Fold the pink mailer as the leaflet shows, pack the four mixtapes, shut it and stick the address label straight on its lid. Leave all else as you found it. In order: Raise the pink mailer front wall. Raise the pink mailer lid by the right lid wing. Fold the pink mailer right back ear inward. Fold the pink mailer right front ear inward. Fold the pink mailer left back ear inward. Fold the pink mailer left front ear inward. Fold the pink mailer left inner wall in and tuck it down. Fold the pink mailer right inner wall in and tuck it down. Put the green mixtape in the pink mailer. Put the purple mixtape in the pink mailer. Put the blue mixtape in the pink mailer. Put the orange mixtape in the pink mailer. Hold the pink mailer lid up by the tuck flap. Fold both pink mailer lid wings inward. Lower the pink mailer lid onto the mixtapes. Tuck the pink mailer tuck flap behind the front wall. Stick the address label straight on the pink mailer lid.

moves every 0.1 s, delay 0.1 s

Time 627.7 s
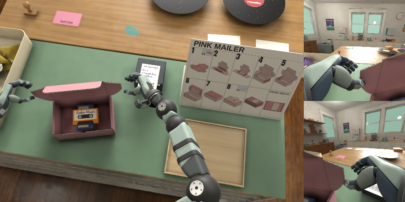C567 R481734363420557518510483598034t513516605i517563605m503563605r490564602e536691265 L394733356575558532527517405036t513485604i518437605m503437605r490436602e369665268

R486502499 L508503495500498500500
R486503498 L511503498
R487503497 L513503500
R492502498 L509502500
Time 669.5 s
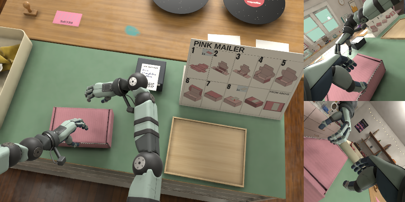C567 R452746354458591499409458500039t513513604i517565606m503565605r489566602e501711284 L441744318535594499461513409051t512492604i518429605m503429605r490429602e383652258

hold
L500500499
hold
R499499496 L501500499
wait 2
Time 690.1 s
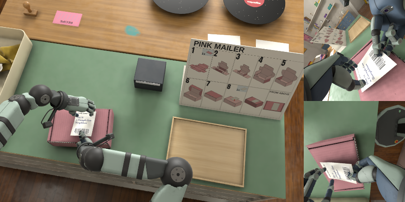C567 R441748320455531584498594465000t512536605i520544605m506545605r492536546e521699277 L441750340500600500401500486039t512487604i518435605m503435605r490434602e389679279

L501507498
L500506499
R500499499 L500505499
L500504499
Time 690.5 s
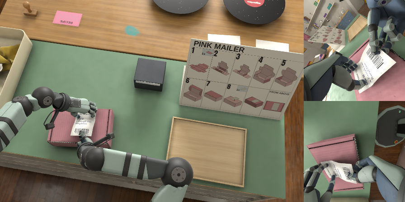C567 R441748320454531583498594465000t512536605i520544605m506545605r492536546e521699277 L441753340500600500401500487039t513487604i518435605m503435605r490434602e389680279

L500503498
R501500499 Lm500499501
Li500499500
hold
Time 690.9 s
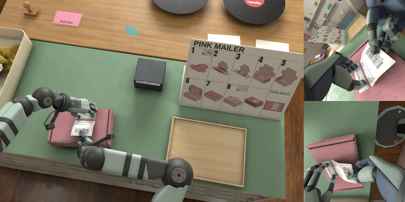C567 R442748320454531583498594465000t512536605i520544605m506545605r492536546e521699277 L442753340501600501401501486039t513487604i518435605m503435605r490434602e389680279

hold
L499501498
L499498498
L499495498m500498501
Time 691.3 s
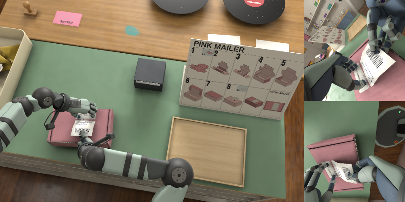C567 R442748320454531583498594465000t512536605i520544605m506545605r492536546e521699276 L441753340500600500401501486040t513487604i518434605m503435605r490434602e389680279

L499492498
L499489498m501500500
L500489497m500501499
L500492498
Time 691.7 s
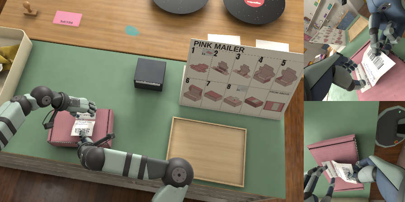C567 R442748320454531583498594465000t512536605i520544605m506545605r492536546e521699276 L441749340500600500401501487040t513487604i518434605m504434605r490434602e389678278

hold
hold
hold
Rt500495500i500501500m500499500
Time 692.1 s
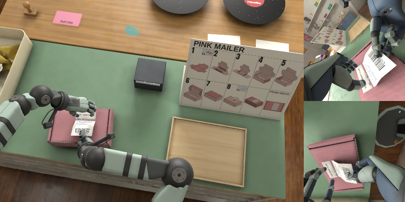C567 R442748320454531583498594465000t512536605i520544605m506545605r492536546e522699276 L441748340500600500401500487040t513487604i518434605m503435605r490434602e389678278

Rt500493501i500501500m500499500
Rt501492501i500499500m500501500
Rt501490502i500499500m500501500
R499499499t499491501
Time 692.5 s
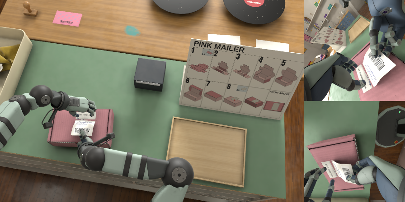C567 R442748320454531583498594465004t513527606i520545606m506545605r492536546e522699276 L441748340500600500401500487040t513487604i518434605m503435605r490434602e389678278

Rt498492500
Rt498494500
Rt498493500
Rt498492500
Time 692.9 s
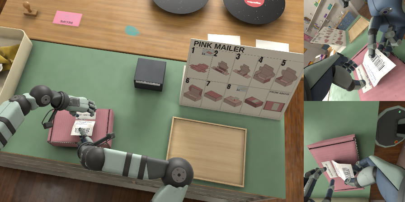C567 R442748320454531583498594465013t511519606i520545606m506545605r492536546e521699277 L441748340500600500401500487040t513487604i518434605m503435605r490434602e389678278

hold
hold
hold
R501500497
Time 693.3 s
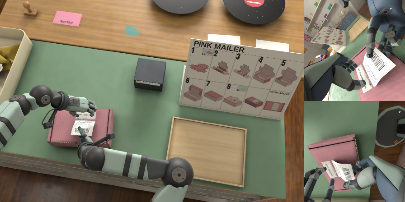C567 R442748320454531583498594465019t509513606i520545606m506545605r492536546e521699277 L441748340500600500401500487040t513487604i518434605m503435605r490434602e389678278

R502500495
R503499492
R505498489
R506499485
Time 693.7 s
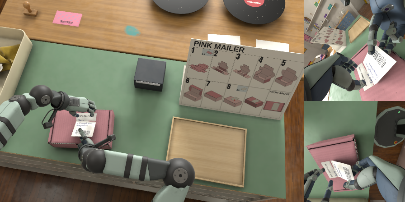C567 R443748317454530583498594465019t509513606i520545606m506545605r492536546e523698276 L441748340500600500401500487040t513487604i518434605m503435605r490434602e389678278

R507500482e508503497
R508499481
R510498482
R515494489502501499500e513493490
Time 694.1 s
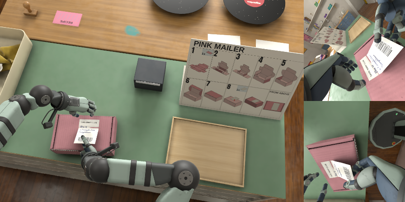C567 R447748310454530583498594465019t509513606i520545606m506545605r492536546e527698274 L441748340500600500401500487040t513487604i518434605m503435605r490434602e389677278

R521490495505502499500e517488486
R529485499507503499500
R533481500507503499500
R534483502507503498500
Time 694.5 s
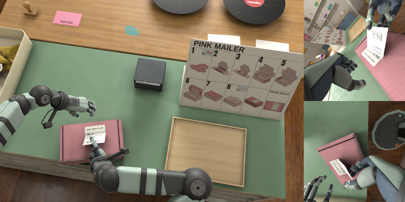C567 R458742310457524587498596473019t509513606i520544605m506545605r492536546e536694266 L441748340500600500401500487040t513487604i518434605m503435605r490434602e389677278

R532484505508503498500
R531485510508503498500
R532485514507503498500
R535486519507503498500
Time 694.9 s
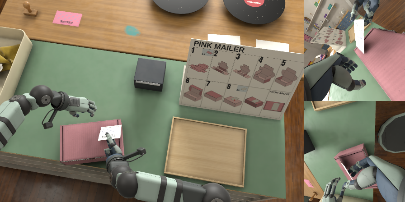C567 R472735314462515591500599484019t509513606i520544605m506545605r492536546e546695256 L441748340500600500401500487040t513487604i518434605m503435605r490434602e389677278

R535488522508503498500
R530491521507503499500
R523492517505503499500e509511489
R511495509
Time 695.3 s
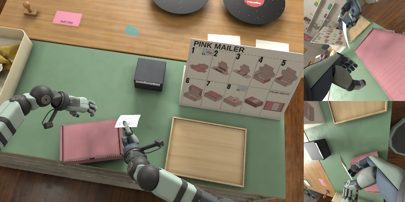C567 R486731323466507594502600493019t509513606i520544605m506545605r492536546e553699248 L442749340500600500401500487040t513487604i518434605m503435605r490434602e389678278

R502498503
hold
hold
L499500498
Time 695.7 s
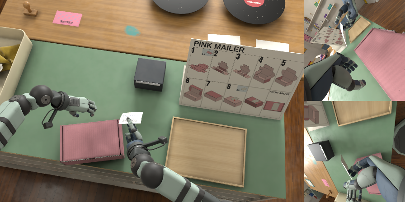C567 R486731324466507594502600493019t509513606i520544605m506545605r492536546e553699248 L441748340500600500401500487040t513487604i518434605m503435605r490434602e389678278

hold
hold
R497499498 L499499499
hold
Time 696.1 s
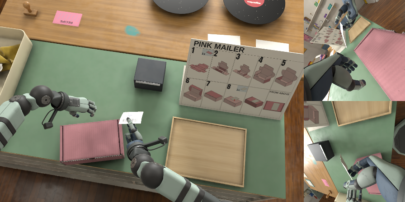C567 R486731324466507594502600493019t509513606i520544605m506545605r492536546e552699248 L441749340500600500401500487040t513487604i518434605m503435605r490434602e388678278

hold
hold
Rt503513499m500500501r500498506
Rt503519498m500497501r500498509
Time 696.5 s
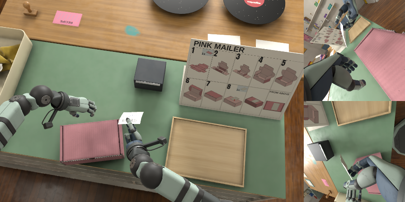C567 R486731324466507594502600493017t510515606i520544605m506545605r492535548e552699248 L441748340500600500401500487040t513487604i518434605m503435605r490434602e389678278

Rt503518498
Rt501511499
Rt501507500
Rt500502500i500499500m500499500
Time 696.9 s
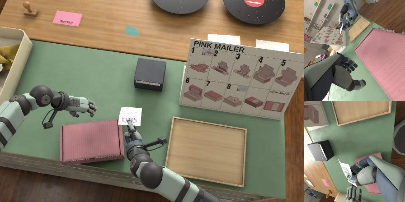C567 R486731324466507594502600493000t512532605i520544605m506542606r492534555e552699248 L441749340500600500401500487040t513487604i518434605m503435605r490434602e389678278

Rt501504498i500497499m499496498r500500499 L499499497t500502500i500498500m500498500r500498500
Rt501506497i499495498m499494497r500500497 L501498490t500506500i500495500m500494500r500495500
Rm499495497 L504496482t500509500i500492500m500491500r500492500
Rt501508498i499496499m500495498 L507496473t500511500i500490500m500489500r500490500
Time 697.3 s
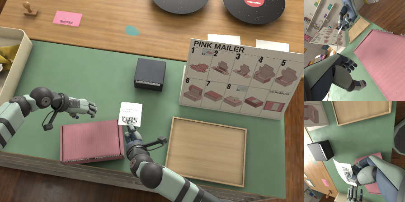C567 R486731324466507594502600493000t513532604i520543605m505541605r492534553e552699248 L442748336500600500401500487049t513492604i518430605m503429605r490429602e389674276

Rr500500498 L508497467t500511500i500489500m500489500r500489500
Rm500496499r500500498 L509499464t500509500i500491500m500491500r500490500
Rm499496498r500500498 L509501464t500506500i500494500r500494500
L508504469
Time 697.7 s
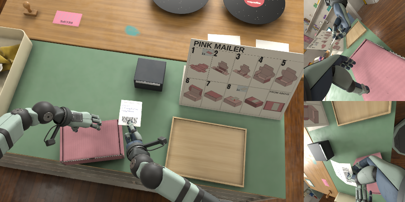C567 R486731324466507594502600493000t513532605i520542605m506541606r492534551e552699248 L446748322500600500401500486073t512503604i518418605m503418605r490417602e392664269

Rr500501498 L506506475
L503508484
L501509491
L499509496
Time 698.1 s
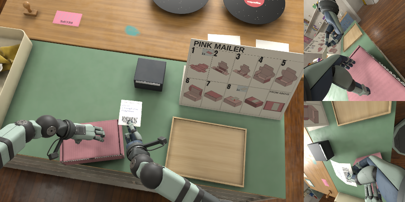C567 R486731324466507594502600493000t513532605i520542605m505541606r492535549e552699248 L448751314500600500401500487075t512504604i518417605m503417605r490417602e395662266

L499508499
L499506500
L499504499
L499503499
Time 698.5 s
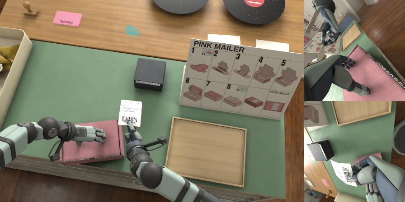C567 R486731324466507594502600493000t513532605i520542605m505541606r492535549e552699248 L448753314501600501401501487075t512504604i518417605m503417605r490417602e395663267

hold
Lm500499501
hold
Rt500508497r500501499
L498503500m500499501
L498503502
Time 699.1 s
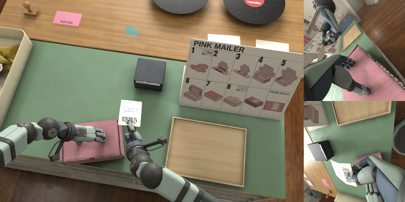C567 R486731324466507594502600493000t513532605i520542605m505541606r492535548e552699248 L448753315501600501401501487075t512505604i518417605m503418605r490417602e395663267

L498503504
L498503506m499498501
L497503508
L497503510
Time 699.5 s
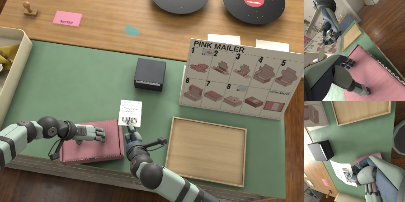C567 R486731324466507594502600493000t513532605i520542605m505541606r492536548e552699248 L448753316502600501401502487075t513505604i518417605m505417605r490417602e394664269

L497503510m498499501
L496503511m497500501
L495504512
L495504514m497502501
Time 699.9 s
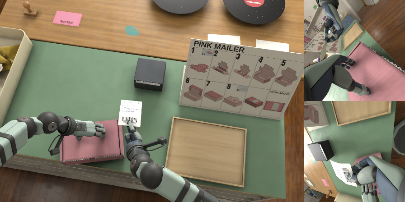C567 R486731324466507594502600493000t513532604i520542605m505541606r492536548e552699248 L448753321502600501401502487076t513505604i518417605m505414605r490417602e393667271

L494504516m497503501
L494505517m497504501
L494505518
L494505518m497505501
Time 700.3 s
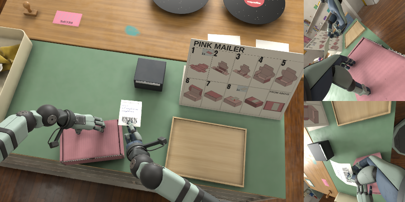C567 R486731324466507594502600493000t513532604i520542605m505541606r492536548e552699248 L447753327502600501401502488077t513505604i518417605m504414605r490417602e392671274

L494505517t499499500m497505501
L494505513m497506501
L494506508m498505501
Lt495499500
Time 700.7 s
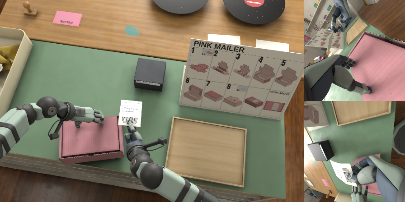C567 R486731324466507594502600493000t513532604i520542605m505541606r492536548e552699248 L446753333501600500401501487075t517505604i518417605m501417606r490417602e392675276

Lt494499500m500503500
L496507500t493499500
Lt493499500m501503500
L497506498t494498500i499501500
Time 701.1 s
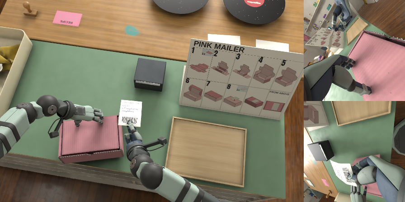C567 R486731324466507594502600493000t513532604i520542605m505541606r492536548e552699248 L446753333501600501401501487076t513505604i518416605m501417605r490417602e392675277

L498506496m501503500
L498505494i499502500m502503500
L497504493
L497504493m501503501
